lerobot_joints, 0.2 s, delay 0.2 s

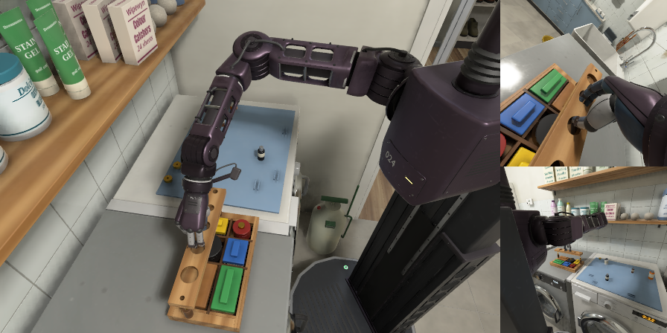R joints 94 38 -117 92 104 -30 -19, 532 -68 988, 2 -1 -100, 44 90 0, 24, tips 12 21 104, 20 57 105, 5 57 105, -8 36 47, -18 35 43. Torso joints 754. Base. Camera 520 323 1603, -18 -67 -72, -96 27 -1
{"j1.pos": 94.4, "j2.pos": 38.0, "j3.pos": -116.5, "j4.pos": 92.5, "j5.pos": 103.7, "j6.pos": -30.1, "j7.pos": -19.1, "grip.pos": 29, "thumb_x.pos": 12.4, "thumb_y.pos": 20.8, "thumb_z.pos": 104.3, "index_x.pos": 20.1, "index_y.pos": 56.9, "index_z.pos": 105.2, "middle_x.pos": 5.5, "middle_y.pos": 57.3, "middle_z.pos": 105.4, "ring_x.pos": -8.1, "ring_y.pos": 35.7, "ring_z.pos": 47.1, "little_x.pos": -18.3, "little_y.pos": 35.3, "little_z.pos": 42.9, "t1.pos": 753.7, "forward.pos": 0.0, "left.pos": 0.0, "turn_left.pos": 0.0}

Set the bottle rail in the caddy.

{"j1.pos": 93.8, "j2.pos": 38.0, "j3.pos": -116.6, "j4.pos": 92.5, "j5.pos": 103.1, "j6.pos": -29.5, "j7.pos": -19.0, "grip.pos": 11, "thumb_x.pos": 15.4, "thumb_y.pos": 42.8, "thumb_z.pos": 97.1, "index_x.pos": 19.1, "index_y.pos": 46.0, "index_z.pos": 102.2, "middle_x.pos": 4.7, "middle_y.pos": 47.3, "middle_z.pos": 101.4, "ring_x.pos": -8.1, "ring_y.pos": 35.8, "ring_z.pos": 46.9, "little_x.pos": -17.9, "little_y.pos": 34.5, "little_z.pos": 42.7, "t1.pos": 753.8, "forward.pos": 0.1, "left.pos": 0.0, "turn_left.pos": 0.0}
